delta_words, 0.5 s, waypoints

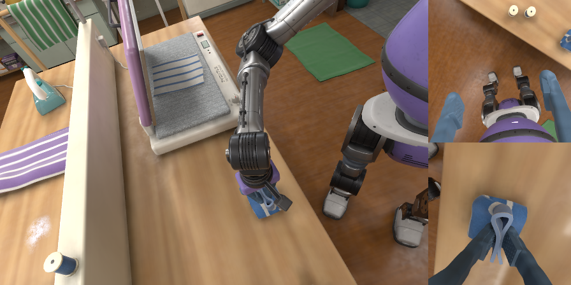R 2 601 269, 7 100 2, -95 7 -32, 5. L 261 266 75, 0 100 0, -88 0 47, 100. Camera 657, -16 79 59, 98 20 0

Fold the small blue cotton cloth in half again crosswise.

R left 4 down 5 near 1 tipaway 3 tipright 10 open 11 L right 0
